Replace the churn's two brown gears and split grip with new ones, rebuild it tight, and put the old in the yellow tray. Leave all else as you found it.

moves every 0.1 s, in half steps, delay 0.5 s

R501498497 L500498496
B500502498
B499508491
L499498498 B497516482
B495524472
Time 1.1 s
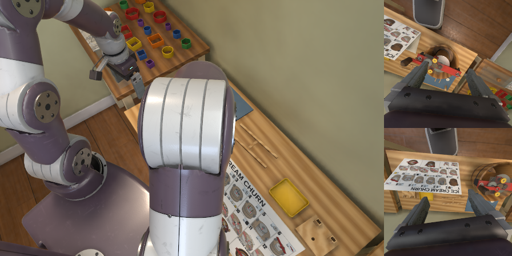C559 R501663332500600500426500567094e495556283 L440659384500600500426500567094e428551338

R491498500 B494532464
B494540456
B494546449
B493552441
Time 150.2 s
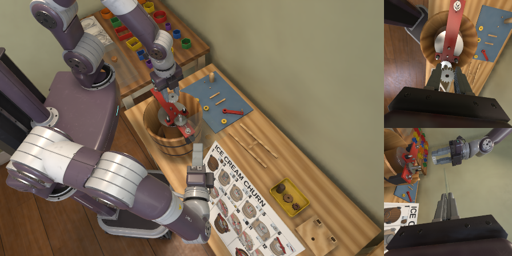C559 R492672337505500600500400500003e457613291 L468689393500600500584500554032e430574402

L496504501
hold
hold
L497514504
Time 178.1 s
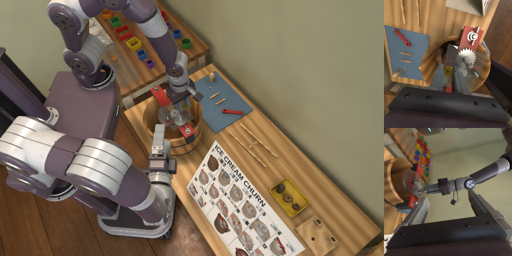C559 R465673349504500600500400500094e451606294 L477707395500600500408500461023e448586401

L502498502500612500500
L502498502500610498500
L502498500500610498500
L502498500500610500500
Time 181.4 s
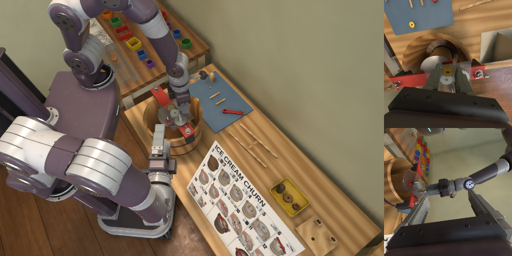C559 R465673348504500600500400500094e451606294 L477707396500600500525500403035e448586400

L498500500500388500500
L498500500500388500500
L498498502500388500500
L500498502500388500500
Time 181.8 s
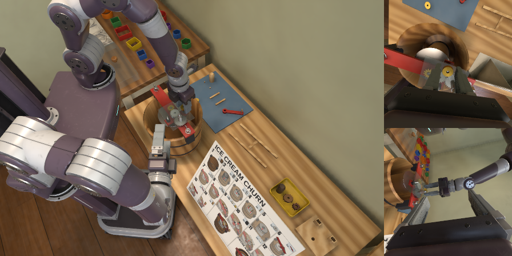C559 R465673349504500600500400500094e451606294 L477707396500600500583500444035e448586400

L498498502500388500500
L498498502500390500500
L498498500500388500500
L498500500500390500500
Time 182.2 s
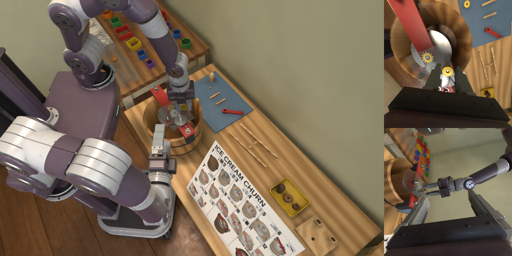C559 R465673349504500600500400500094e451606294 L477707396500600500597500524035e448586400

L498500500500390498500
L498498502500390498500
L498498502500390500500
L498498502498388500500
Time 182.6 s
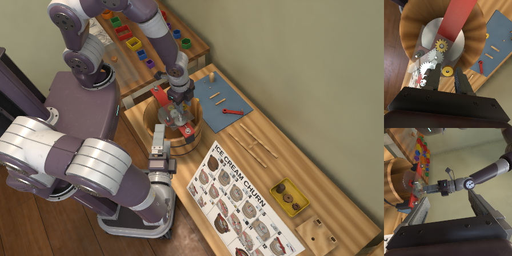C559 R465673349504500600500400500094e451606294 L477707396500600500547500589035e448586401

L498498500498390500500
L498498500500390500500
L498498500500388500500
L498498500500390500500
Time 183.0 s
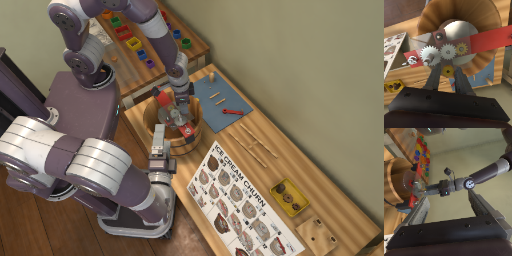C559 R465673348504500600500400500094e451606294 L477707396500600501466499594035e448586400

L498500500500388500500
L498500500500388500500
L498498502500390498500
L498498502500390498500
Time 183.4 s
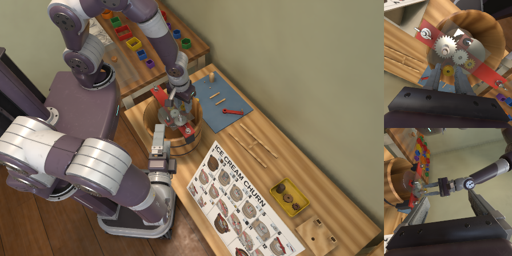C559 R465673349504500600500400500094e451606294 L477707396500600500407500538035e448586401

L498498500500398500500
L498498500500436500500
L498498502500478500500
L498498502
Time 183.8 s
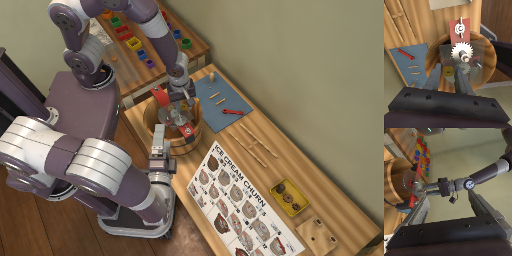C559 R465673349504500600500400500094e451606294 L478707396500600500410500456035e448586401

hold
L498498500500500500465
hold
hold
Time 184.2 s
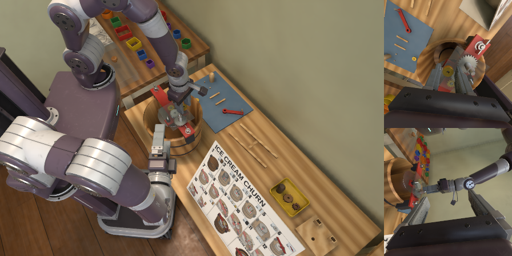C559 R465673348504500600500400500094e451606294 L477707396500600500442500419035e448586401

hold
L500500502500508498500
L500500502500548500500
L500500502500588500500
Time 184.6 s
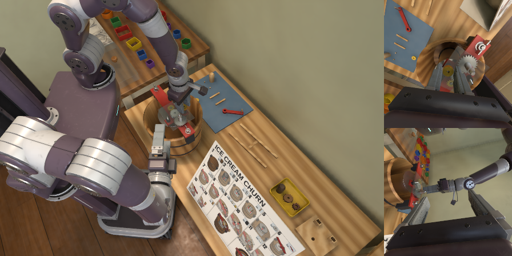C559 R465673349504500600500400500094e451606294 L477707396500600500442500419023e448586401

L500500502500606500500
L500500502500612500500
L500500502500612500500
L500500502500612500500
